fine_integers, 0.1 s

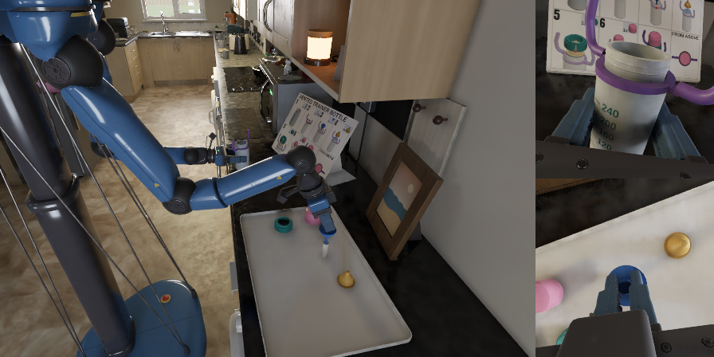R 616 -387 125, 39 -13 -91, -31 -95 0, 15. L 535 208 62, 99 -14 -9, -14 -99 0, 60. Base. Camera 231 -937 682, 29 80 -53, 94 -34 1
61645,-38715,12537,29700,-4706,6372,1469,53503,20835,6187,22531,-1567,20488,5992,0,0,0

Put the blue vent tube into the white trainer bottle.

61665,-38718,14403,29703,-4703,6377,761,53501,20829,6200,22536,-1576,20485,5100,0,-7,-2
